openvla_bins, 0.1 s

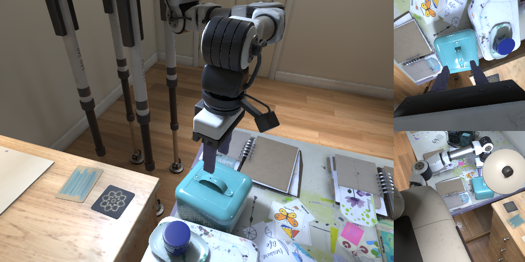R 39 50 501, -3 77 64, -52 53 -67, 50. Camera 528, 3 -77 -63

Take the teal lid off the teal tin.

128 131 130 128 128 128 115
